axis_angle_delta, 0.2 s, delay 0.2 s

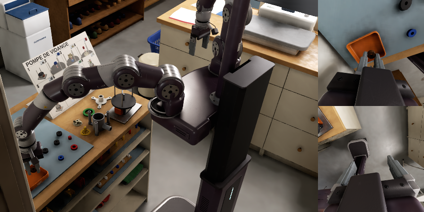R 278 -305 311, 0 0 -100, 0 -100 0, 94. L 373 591 68, 0 -1 -100, -43 -90 1, 23. Base. Camera -576 998 1159, 50 -61 -62, -74 -67 6

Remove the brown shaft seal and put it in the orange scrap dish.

right position: 0.0 0.0 0.0
left position: -0.3 1.7 -4.0; rotation: 0.62 -0.44 0.64 0.5; gripper: 0.0
base: 0.0 0.0 0.0
